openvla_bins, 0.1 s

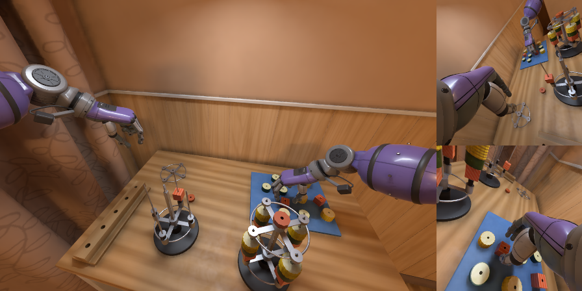R 243 185 568, 0 82 57, -93 -20 29, 42, tips 15 18 125, 24 75 126, 7 75 126, -10 40 66. L -261 -9 491, 10 74 67, -92 32 -22, 10, tips 15 -29 124, 15 -65 125, 7 -43 74, -10 -40 66. Base. Camera 533, 0 -82 -57

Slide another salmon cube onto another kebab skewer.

129 133 131 128 128 129 113 128 128 128 128 128 128 128 128 128 128 128 128 128 128 128 128 128 128 26 128 128 128 128 128 128 128 128 128 128 128 128 128 128 128
